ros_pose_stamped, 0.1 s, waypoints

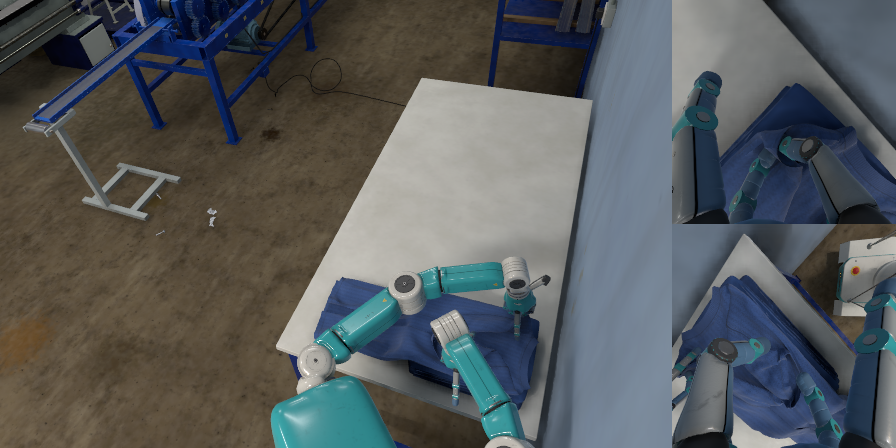R 406 95 198, 22 -9 -97, -66 72 -21, 39, tips 0 -26 123, 93 0 111, 0 27 123, -96 0 109. L 684 203 97, 22 -10 -97, 65 -73 22, 0, tips 0 -3 121, 76 0 122, 0 -16 121, -76 0 122. Base. Camera -13 -364 1425, 20 65 -74, 91 -40 -11
right_pose: {position: {x: 0.4059, y: 0.0950, z: 0.1982}, orientation: {x: -0.362, y: 0.924, z: -0.081, w: 0.087}}
right_gripper: {position: 0.0392}
right_thumb: {thumb_x: 0.0000, thumb_y: -0.0261, thumb_z: 0.1233}
right_index: {index_x: 0.0930, index_y: 0.0000, index_z: 0.1113}
right_middle: {middle_x: 0.0000, middle_y: 0.0265, middle_z: 0.1233}
right_ring: {ring_x: -0.0959, ring_y: 0.0000, ring_z: 0.1089}
left_pose: {position: {x: 0.6835, y: 0.2034, z: 0.0970}, orientation: {x: 0.925, y: 0.360, z: 0.084, w: 0.089}}
left_gripper: {position: 0.0002}
left_thumb: {thumb_x: 0.0000, thumb_y: -0.0029, thumb_z: 0.1207}
left_index: {index_x: 0.0760, index_y: 0.0000, index_z: 0.1217}
left_middle: {middle_x: 0.0000, middle_y: -0.0164, middle_z: 0.1212}
left_ring: {ring_x: -0.0755, ring_y: 0.0000, ring_z: 0.1217}
base: {forward: 0.0000, left: 0.0000, turn_left: 0.000}

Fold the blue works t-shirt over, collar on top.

right_pose: {position: {x: 0.4057, y: 0.0952, z: 0.1982}, orientation: {x: -0.363, y: 0.924, z: -0.085, w: 0.089}}
right_gripper: {position: 0.0396}
right_thumb: {thumb_x: 0.0000, thumb_y: -0.0262, thumb_z: 0.1233}
right_index: {index_x: 0.0963, index_y: 0.0000, index_z: 0.1081}
right_middle: {middle_x: 0.0000, middle_y: 0.0270, middle_z: 0.1236}
right_ring: {ring_x: -0.0953, ring_y: 0.0000, ring_z: 0.1087}
left_pose: {position: {x: 0.6835, y: 0.2034, z: 0.1090}, orientation: {x: 0.917, y: 0.355, z: 0.104, w: 0.151}}
left_gripper: {position: 0.0000}
left_thumb: {thumb_x: 0.0000, thumb_y: -0.0119, thumb_z: 0.1146}
left_index: {index_x: 0.0754, index_y: 0.0000, index_z: 0.1218}
left_middle: {middle_x: 0.0000, middle_y: -0.0015, middle_z: 0.1132}
left_ring: {ring_x: -0.0758, ring_y: 0.0000, ring_z: 0.1214}
base: {forward: 0.0005, left: -0.0001, turn_left: 0.000}
